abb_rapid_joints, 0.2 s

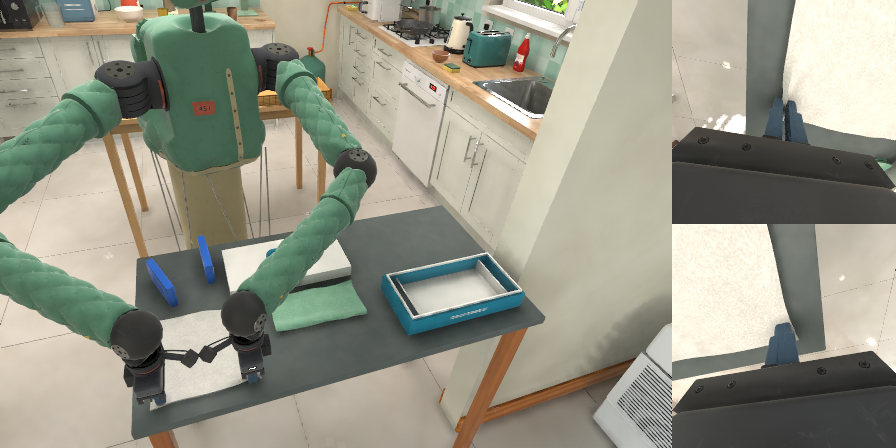R joints 73 55 -85 92 79 -81 -38, 821 -406 18, 0 0 -100, 97 -25 0, 0. L joints 78 1 -92 63 80 -83 -41, 866 -217 16, -1 0 -100, -97 25 1, 6. Torso joints 722. Base. Camera 1418 -381 876, -66 44 -61, 52 85 4
T_ROB_R: MoveAbsJ [72.9,55.5,-84.5,92.0,79.3,-81.4,-38.4], vmax, fine, tool0;
T_ROB_R: g_MoveTo 0.0;
T_ROB_L: MoveAbsJ [78.5,0.6,-92.0,62.9,80.5,-82.9,-41.3], vmax, fine, tool0;
T_ROB_L: g_MoveTo 5.7;
Set_torso [721.6];
Set_base [0.0,0.0,0.0];

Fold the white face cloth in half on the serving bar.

T_ROB_R: MoveAbsJ [73.0,55.6,-84.4,92.2,79.5,-81.7,-38.3], vmax, fine, tool0;
T_ROB_R: g_MoveTo 36.0;
T_ROB_L: MoveAbsJ [78.4,0.6,-92.1,62.9,80.3,-82.7,-41.3], vmax, fine, tool0;
T_ROB_L: g_MoveTo 4.0;
